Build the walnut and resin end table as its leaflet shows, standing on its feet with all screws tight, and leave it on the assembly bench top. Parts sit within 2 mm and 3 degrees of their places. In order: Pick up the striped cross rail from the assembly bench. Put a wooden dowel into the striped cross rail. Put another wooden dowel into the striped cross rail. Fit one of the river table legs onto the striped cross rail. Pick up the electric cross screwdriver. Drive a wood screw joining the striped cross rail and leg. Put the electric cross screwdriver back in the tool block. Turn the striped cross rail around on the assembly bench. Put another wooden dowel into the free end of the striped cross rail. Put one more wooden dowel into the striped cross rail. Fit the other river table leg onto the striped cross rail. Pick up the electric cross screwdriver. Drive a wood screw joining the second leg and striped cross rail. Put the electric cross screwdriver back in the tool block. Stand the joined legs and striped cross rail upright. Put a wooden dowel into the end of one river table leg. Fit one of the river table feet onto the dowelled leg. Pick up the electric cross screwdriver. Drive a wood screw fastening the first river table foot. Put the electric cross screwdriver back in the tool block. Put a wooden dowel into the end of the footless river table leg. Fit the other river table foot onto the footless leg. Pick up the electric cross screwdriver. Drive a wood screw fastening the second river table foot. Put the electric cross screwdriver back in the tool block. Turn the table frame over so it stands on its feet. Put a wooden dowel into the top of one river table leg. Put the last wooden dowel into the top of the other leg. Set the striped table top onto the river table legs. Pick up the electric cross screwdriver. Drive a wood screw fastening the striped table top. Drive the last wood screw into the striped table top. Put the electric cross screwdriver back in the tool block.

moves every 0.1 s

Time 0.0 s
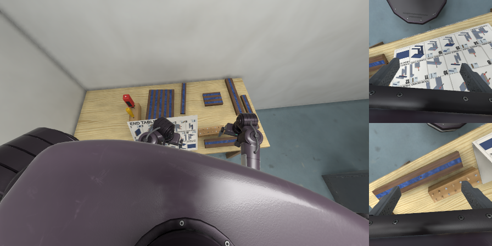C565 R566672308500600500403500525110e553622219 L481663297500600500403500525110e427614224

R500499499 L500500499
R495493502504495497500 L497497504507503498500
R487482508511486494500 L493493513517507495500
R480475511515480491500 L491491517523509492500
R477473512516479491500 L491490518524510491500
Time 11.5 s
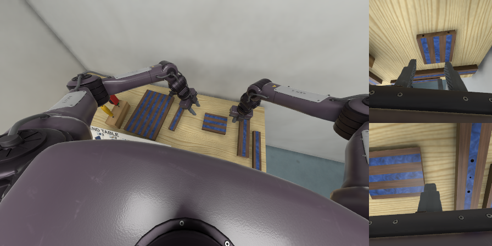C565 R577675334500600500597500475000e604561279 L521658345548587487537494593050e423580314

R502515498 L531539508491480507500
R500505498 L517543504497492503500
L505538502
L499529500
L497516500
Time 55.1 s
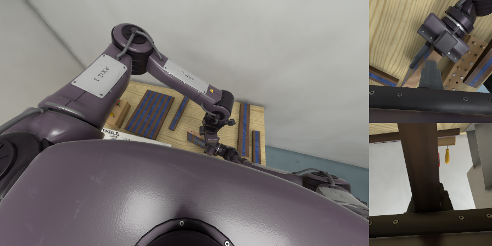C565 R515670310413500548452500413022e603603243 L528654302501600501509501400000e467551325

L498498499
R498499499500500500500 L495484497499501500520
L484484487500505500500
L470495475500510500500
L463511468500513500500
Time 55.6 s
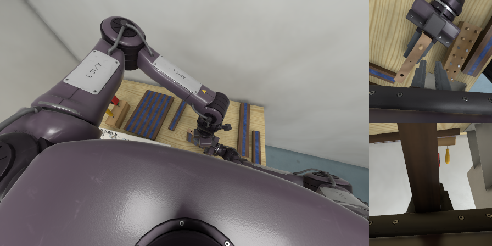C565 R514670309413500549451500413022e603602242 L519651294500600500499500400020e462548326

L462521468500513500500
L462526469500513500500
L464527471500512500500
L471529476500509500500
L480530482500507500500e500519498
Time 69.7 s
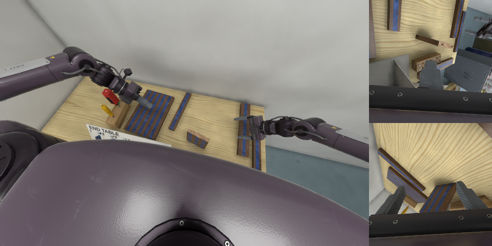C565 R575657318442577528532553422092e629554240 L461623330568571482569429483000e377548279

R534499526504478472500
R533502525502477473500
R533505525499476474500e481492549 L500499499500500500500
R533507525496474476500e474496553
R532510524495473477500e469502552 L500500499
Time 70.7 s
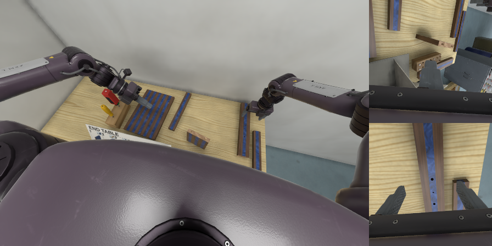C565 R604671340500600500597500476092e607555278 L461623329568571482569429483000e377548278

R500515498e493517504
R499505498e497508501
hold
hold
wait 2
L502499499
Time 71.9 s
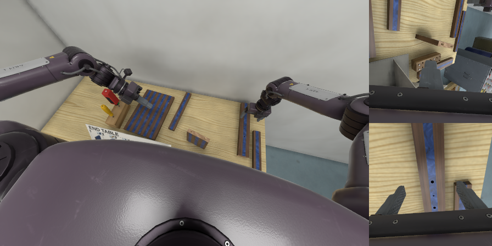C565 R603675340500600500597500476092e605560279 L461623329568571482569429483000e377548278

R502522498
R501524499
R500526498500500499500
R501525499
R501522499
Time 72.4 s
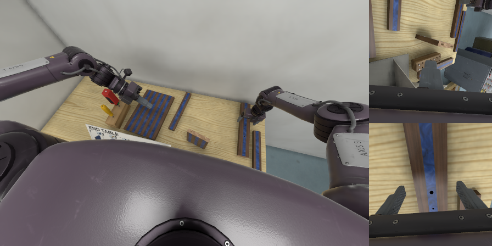C565 R604689340500600499597500476092e598571281 L461623329568571482569429483000e377548278

R501519498
R500514498
R500510498
R500505499
R501501498
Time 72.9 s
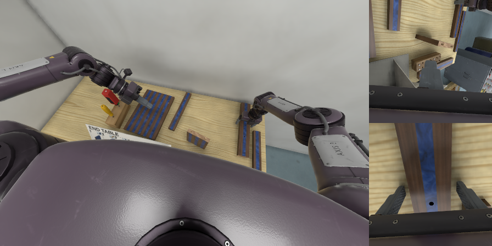C565 R604696340500600500597500476092e591578282 L461623329568571482569429483000e377548278

hold
R500499498500500500460
R500499498500500500460
R500499498500500500460
R500499498500500500460
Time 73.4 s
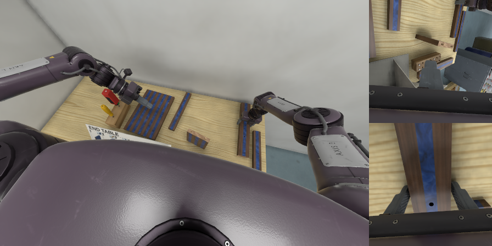C565 R604696340500600500597499476066e591578282 L461623329568571482569429483000e377548278

R500499498500500500460
R500499498500500500490
R500499498500500500490
R500499498500500500490
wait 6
R500499497
R501499497
hold
R501499497
hold
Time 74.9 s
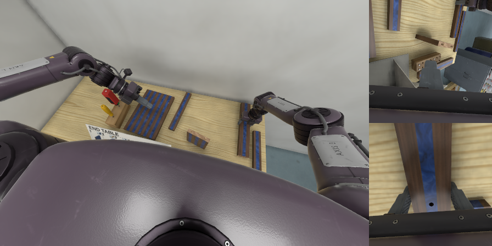C565 R604696340500600500597500476064e591578282 L461623329568571482569429483000e377548278

hold
R501482497 L516501506498500494540
R500464497 L533503514497500487540
R501450500 L543503519496500483540
R500445498500500501500 L548503522495500481540e523509540
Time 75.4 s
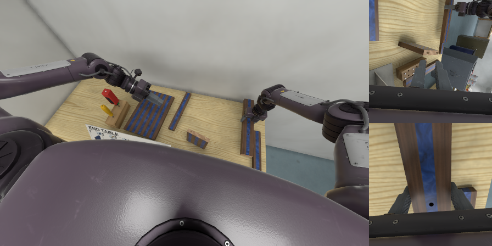C565 R604681339501600500597499476064e601567280 L475624336581555478553416487023e381550287

R501442498 L550503524495500480540
R501443498 L549503524496499479540
R500442499 L549503523495499479540
R499442499e508468494 L548503523495499479530
R498443499 L545503521496499481500
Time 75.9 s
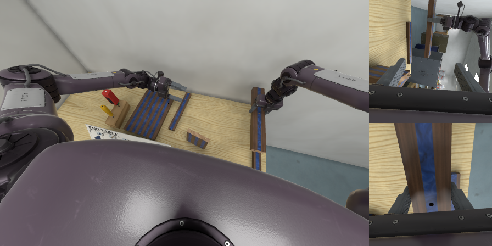C565 R604651338500600501597500476064e612548272 L502627350595518474518402496089e397564306

R496445497499502501500 L538502517496499484500
R489451493498508504500 L530501513497499487500
R482457489497515508500 L522501510498499490500
R476464485495521511500e504487492 L511500505499499494500
R472469483494524513500e504489492
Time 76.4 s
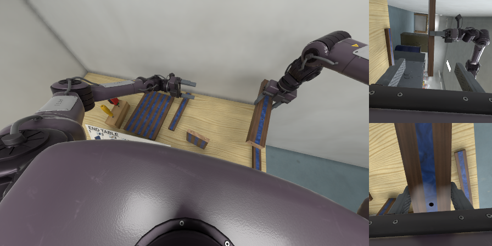C565 R595628333487599497587510451064e616537266 L514628356597500474500400501089e411579310

R470471482494525514500e507491487
R469472483495526514500e509493483
R469473483495526514500e511499480
R469473483494526515500e512505478
R469475484494526515500e512510477
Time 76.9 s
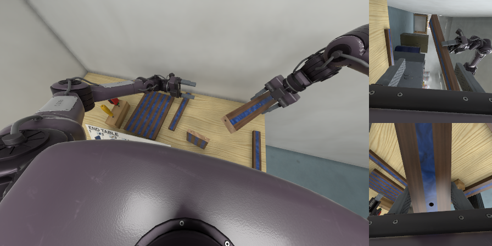C565 R579614325461592500547520414064e623536254 L514628356597500475500400501089e412580310

R470477486495526515500e511510474 L500499499
R470480487495526515500e510513473
R470481487494525515500
R468483485492524515500
R465485484489522516500
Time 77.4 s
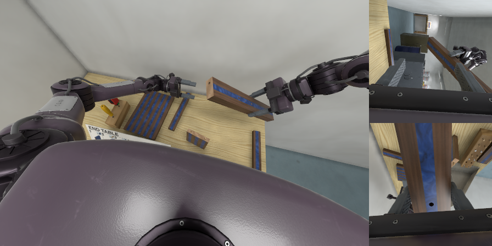C565 R563606317441580513495513401064e629543238 L514628356597500475500400501089e412580310

R462489484487520518500
R461493484485518519500
R461499485484518519500
R463503489484518518500
R466507495484518518500
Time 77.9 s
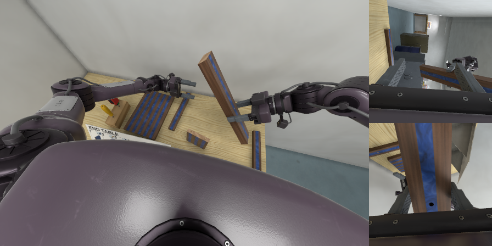C565 R542606310423561517462476411064e630549231 L514628356597500475500400501089e412580310

R469509501484517519500
R473511506483514519500
R476512511481512518500
R480512515479509519500e494516525
R482513518478508519500
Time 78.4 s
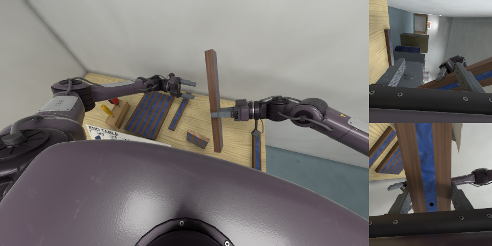C565 R529613316409539518459432439064e629557238 L514628356597500475500400501089e412580310

R484515522478507519500
R486516525479507519500
R488517528479508519500
R488517530479508519500
R489516528480507518500
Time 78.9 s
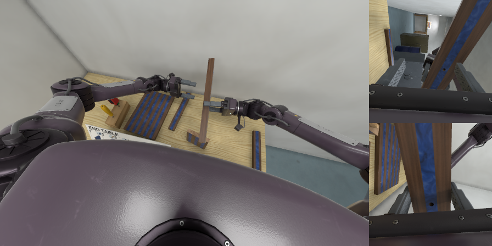C565 R522623331403513520483403481064e620573250 L514628356597500475500400501089e412580310

R490514525483506516500
R492510519487505513500
R495507513491504509500
R498503507496503505500
R499499501499501502500
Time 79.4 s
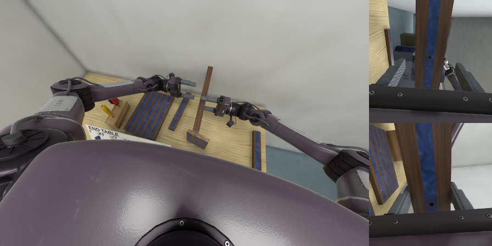C565 R520628339403500525500400501064e612586254 L514628356597500475500400501089e412580310

hold
R500498499
L502499498
L510499496
L520499494
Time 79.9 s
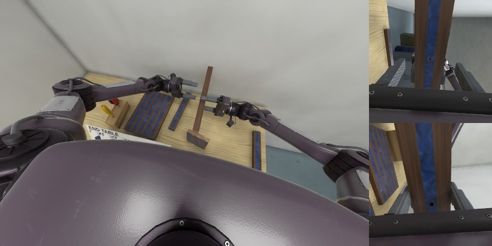C565 R520628339403500525500400501064e612586254 L517628355597499475500400501089e413580310

L526499493
L526499493
L521499493
R500498499501500500500 L515499494500499501500
L507499496
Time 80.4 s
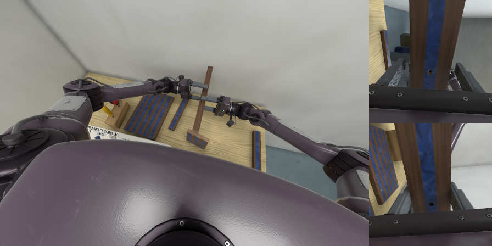C565 R520628339403500525500400501064e612586254 L528628352597500475500400501089e418582312

L501499498500500500500
hold
L500499499500500500460
L500499498500500500460
L500499498500500500460
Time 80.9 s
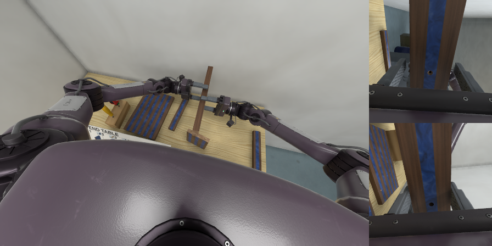C565 R520628339403500525500400501064e612586254 L529628352597500475500400501079e418582312

R499498498 L499499499500500500460
L499499499500500500460
L500499499500500500490
L500499499500500500490
L500498499500500500490
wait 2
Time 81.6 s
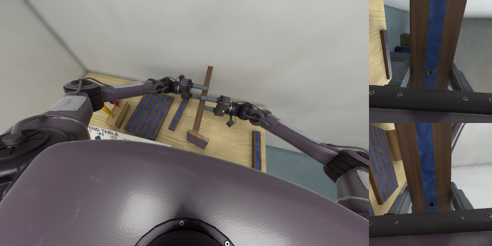C565 R520628339403500525500400501064e612586254 L529628352597500475500400501064e418582312

hold
hold
hold
R500499498500500500526
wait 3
R500500499
hold
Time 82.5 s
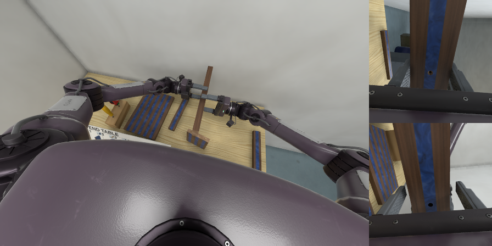C565 R520628339403500525500400501090e612586254 L529628353597500475501400501064e418582312

L500498498
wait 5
R499499500
hold
R500499499
hold
R503499497 L497498499
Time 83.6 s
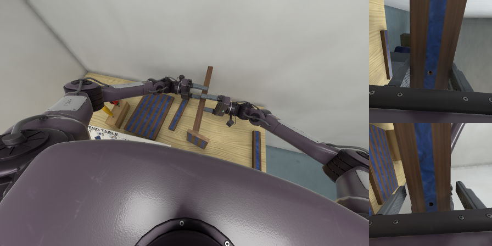C565 R520628339403500525500400501090e612586254 L529628352597500475500400501064e418582312

R517499494 L482498503
R533500490502500500460 L469497505502500500500
R539505483506501498500e514488486 L473494500511502505500
R536511477512502496500 L487491491520505510500
R525520471522503494500 L499489486526507513500
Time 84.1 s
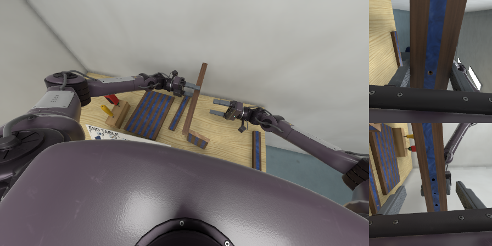C565 R536630333404501527496400491090e619581247 L518627352595512473508402484064e411572312

R513528467530504491500 L505489484528507514500
R507531466532505490500 L507489485528507514500
R506532466533505489500 L506491485527508515500
R506532466533505488500 L506493484526510515500
R507532467532506488500 L506495483525512514500
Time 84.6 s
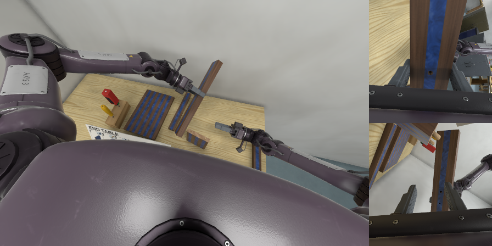C565 R541648315407501536476425438050e620584237 L522623345582552476525430433064e409550317

R507532466532506487500 L507497481524515515500
R507531466531505486500e494511493 L507500481522517516500e528466510
R507531467531505485500 L507502482522517516500e533466510
R505530468530505485500 L506505482521518516500
R497524476525504488500 L505508482518520517500
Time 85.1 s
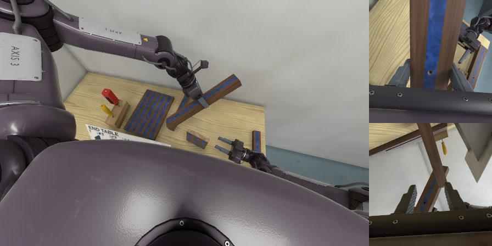C565 R545665297411501546455482413050e617590231 L525624335555582484512474404064e423531322

R488517488518503492500 L504509483515522517500
R482509500509502495500 L503511485513524518500
R481502507503501498500 L503512485512524518500
R488499506 L503513486512524518500
R495499502 L502515486511523518500
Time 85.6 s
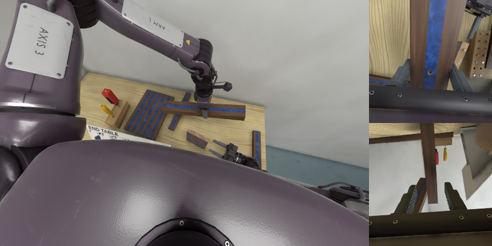C565 R537670296412500548452501412050e612596232 L528631327517598491471497404064e453520322

L502519489509518514500
L501524492507513510500
L499523496504507505500
L498517498e506519505
L497511499
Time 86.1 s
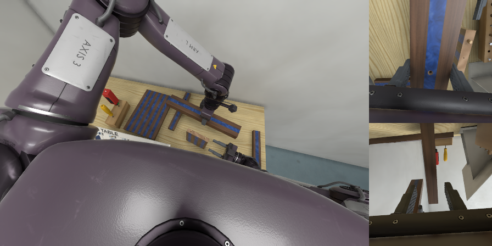C565 R537670297413500548452501413050e611596233 L528644324500600500451500413064e470525320

L497506499
L499501499
L500499498
hold
hold
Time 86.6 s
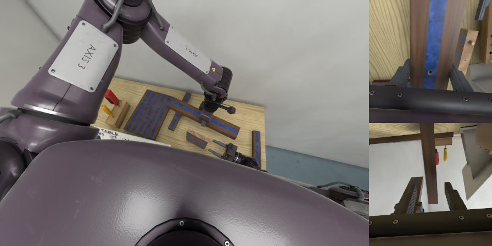C565 R537670297412500548452501412050e611596233 L528646324500600500452500412064e470528321

hold
hold
hold
L498497499500500501500
R498499499 L497497499
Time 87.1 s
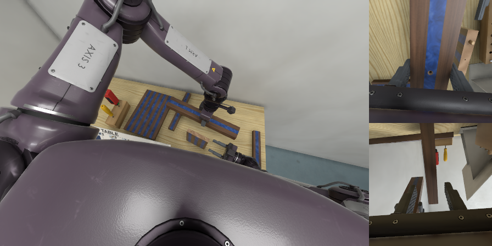C565 R537670297412500548452501412050e612596233 L528646324500600500452500412064e470528321

hold
hold
hold
R490499504
R481498508499500500500
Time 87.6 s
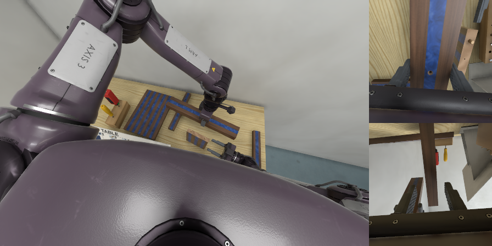C565 R534670298412500548452500412050e611596234 L528646324500600500452500412064e470527321

R475498511
R472498512
R472499513500500500500
R472499514e488508516
R474499513
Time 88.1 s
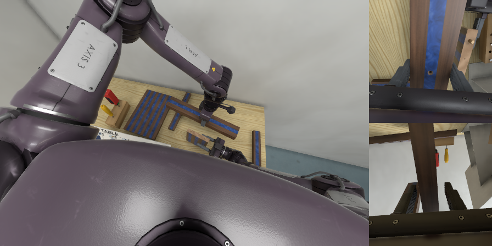C565 R520669305412500548452500412050e606600240 L528646324500600500452500412064e470527321

R477498511
R482498508
R487499506 L499498499
hold
hold
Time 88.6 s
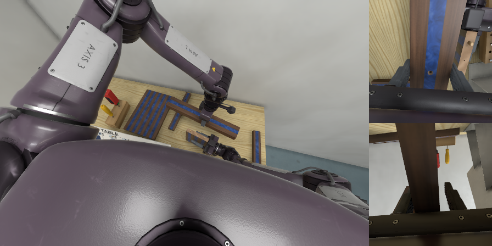C565 R513669309412500548452500412050e602602243 L528646324500600500452500412064e470527320

hold
R498499499500500500460
R498499499500500500460
R499499499500500500460
hold
R499500499500500500463
hold
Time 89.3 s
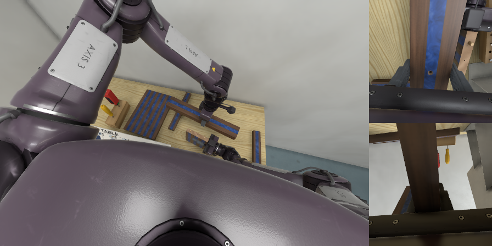C565 R513669309413500548452499413022e602602243 L528646324500600500452500412064e470527320

hold
hold
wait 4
L495499493
L491499486
L488499482
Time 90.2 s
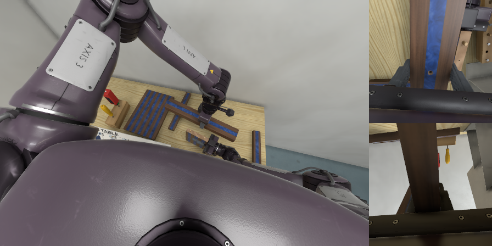C565 R513669309413500549451500413022e602602243 L526646320500600500452500412064e469527321

L487500481
L487500480
L487500480500500500500
L488500482
L489500484
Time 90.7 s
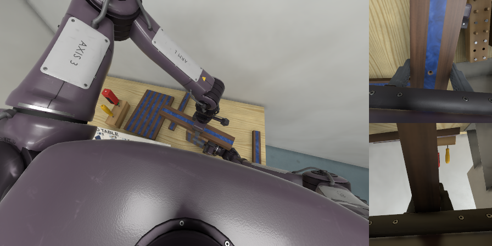C565 R513669309413499549451500413022e602602243 L520647310500600500452500412064e466527322

L491499487
L493500490
L496503494
L498506498
L499505500
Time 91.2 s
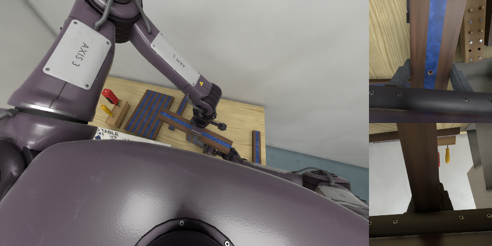C565 R513669309413499549451500413022e602602243 L518650307500600500452500412064e466528322

L498504499
L498503499
L498502500
R498500499 L499502500
L499503499
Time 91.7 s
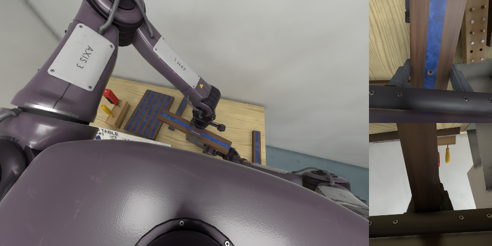C565 R513669309413499549451500413022e602602243 L518652307500600500452500412064e466530323

L499504499
L498504499
hold
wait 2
L499503500
L499505500
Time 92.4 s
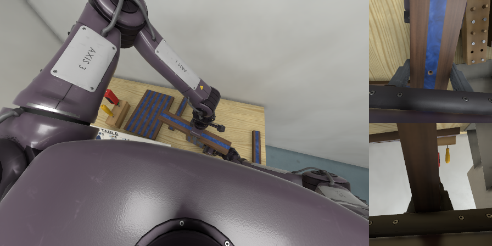C565 R513669309413499549451500413022e602602244 L518654307500600500452500412064e467531323

L498508499
L499510499
L499510500
L499511500500499499500
L499512499
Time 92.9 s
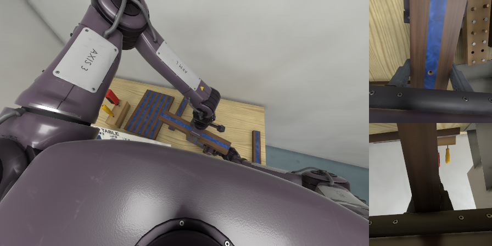C565 R513669310413500549451500413022e602603244 L518655307500600500452500412064e468532324

hold
L499512500
hold
L498512499
hold
L499513500
hold
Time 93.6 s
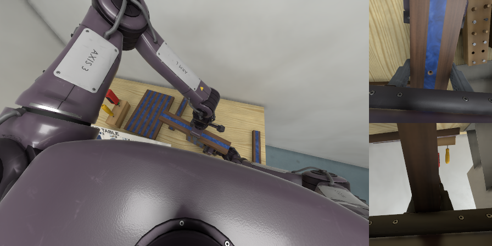C565 R514669310413500548452500413022e603602245 L518655308500600500452500412064e468533324

hold
L498508499
L498506499500500499522
L499504500
L499503500
L499502500
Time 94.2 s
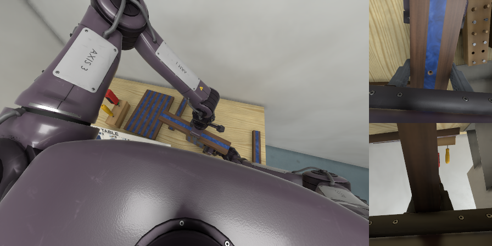C565 R513669310413500549451500413022e602602244 L518655307500600500452500412064e467532323

hold
hold
hold
hold
hold
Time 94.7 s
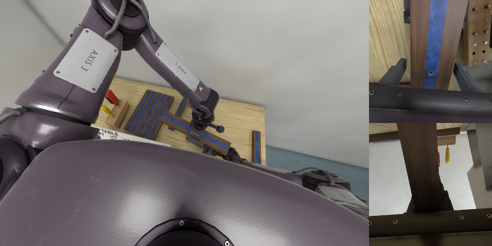C565 R513669309413500549451500413022e602602243 L518656307501600500452500412086e467533323

hold
hold
L498500499
hold
hold
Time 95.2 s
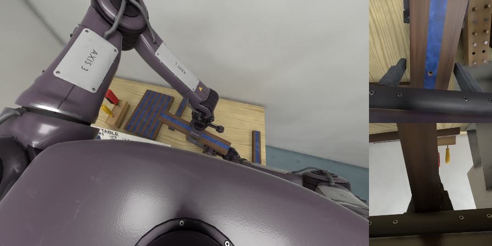C565 R513669309413499549451500413022e602602243 L517656307501600500452500412086e467533323

hold
hold
hold
hold
hold
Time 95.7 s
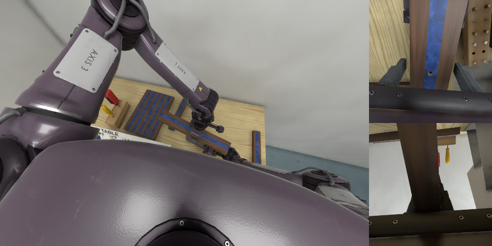C565 R513669309413499549451500413022e602602243 L517656307501600500452500412086e467533323

hold
hold
hold
hold
hold
hold
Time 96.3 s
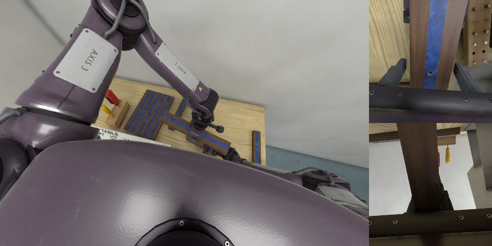C565 R513669309413499549451500413022e602602243 L517656307501600500452500412086e467533323

hold
L499480499
L495462501500498500482
L479461508500492500500
L462469515500486500500
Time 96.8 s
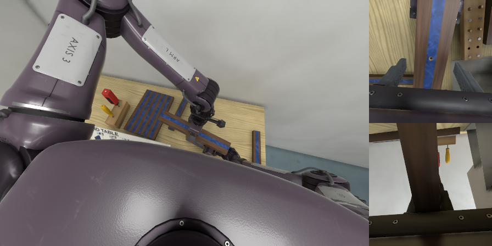C565 R513669309413499549451500413022e602602244 L514644309501600500457500410083e459524323

L451480521500481500500
L445490524499478500500e436503500
L444495525499477500500e428519498
L443496525500477501500e428524491
L443495525500478501500e434526483
